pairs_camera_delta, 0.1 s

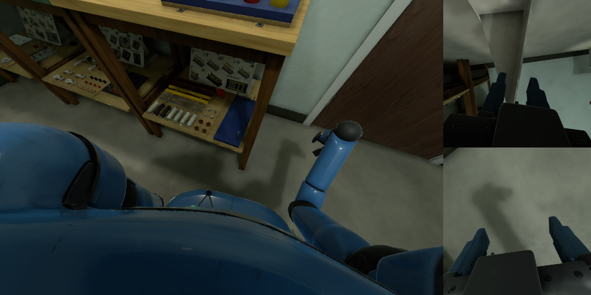R 494 -4 706, 31 22 92, 68 63 -38, 94. L -733 126 815, -88 -1 47, -38 60 -70, 34. Base. Camera 928, 0 -50 -87

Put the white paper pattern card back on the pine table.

R: position x=+0 y=+0 z=+0 | L: position x=-38 y=-18 z=+6 rotation rx=+0.3 ry=-0.7 rz=+0.7 | base forward=+0 left=+0 turn_left=+0.0
